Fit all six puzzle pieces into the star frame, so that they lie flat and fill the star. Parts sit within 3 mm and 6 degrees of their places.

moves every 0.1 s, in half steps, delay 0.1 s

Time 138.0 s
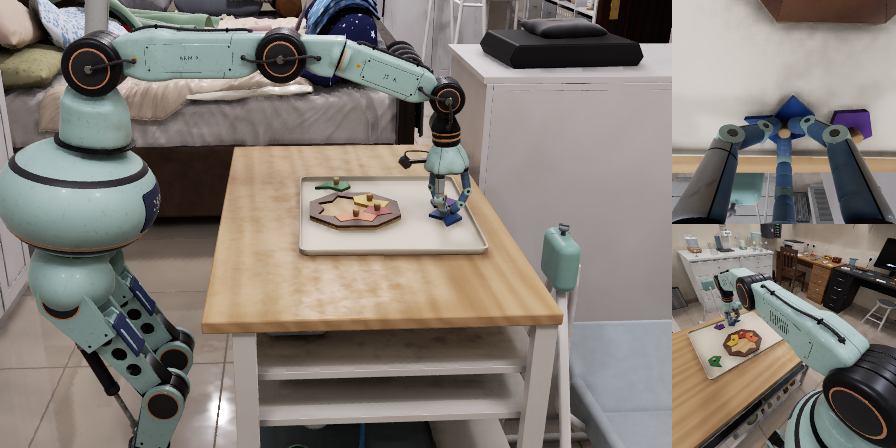C524 R563669650507600500547497588010t500488646i511507646m489506645e474586652

Rm508496496
Rt500508496i490493494m508495495
Ri489492494m509495495
R500496500t500509495i488492493m510494494
R500492500
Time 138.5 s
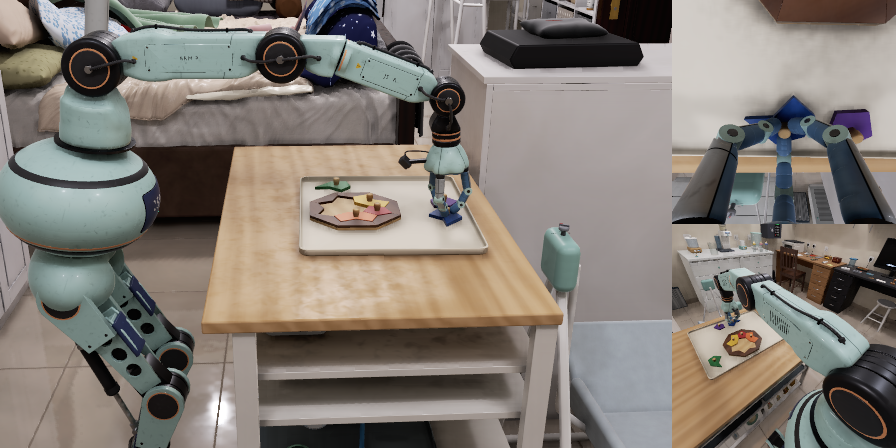C524 R563669650507600500547497588010t500488646i511507646m489506645e474585652

R500486500t500510495m511494494
R500482500i487491492
R502478500t500510495
R502474500
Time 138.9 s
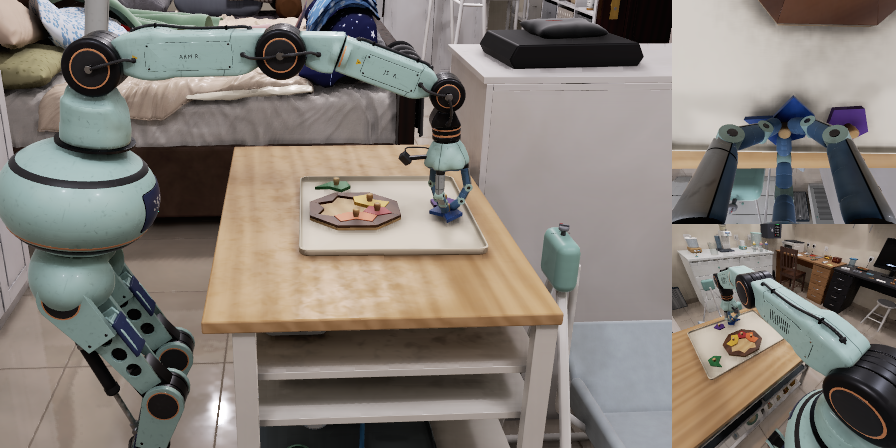C524 R563666650507600500547497588009t500488646i511507646m489506645e474583652

R498474500500502500500
R494476501500506500500
R491480504500508500500
R488486503500508500500
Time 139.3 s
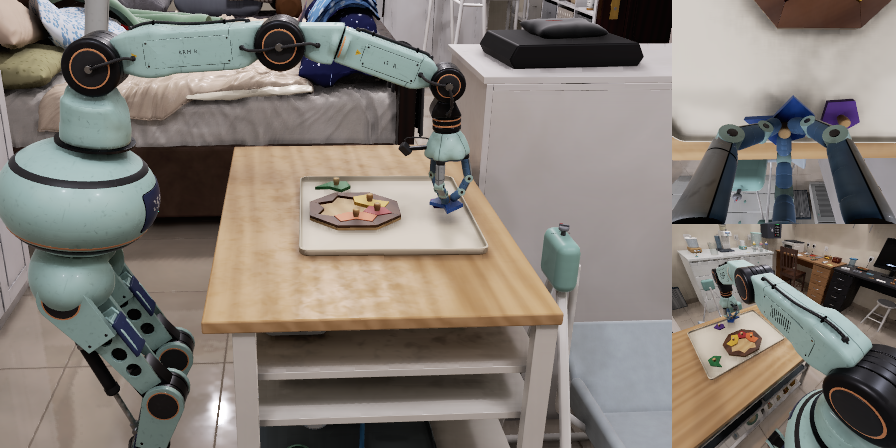C524 R562660650507600500550497587009t500488646i511507646m489506645e473576652

R486488503500506500500
R484488504500506502500
R484490504500508502500
R483492504500508500500
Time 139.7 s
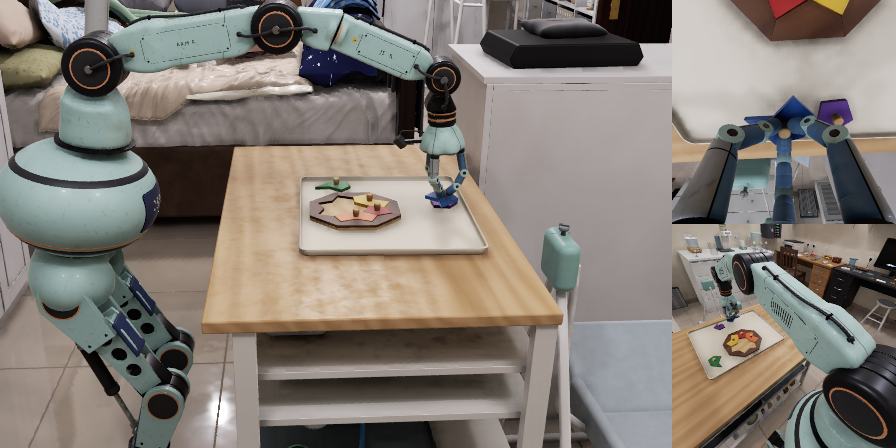C524 R559658651507600499554497584009t500488646i511507646m489506645e472569653

R481492507500508500500
R481492507500510500500
R479492507500512502500
R477494506500512502500
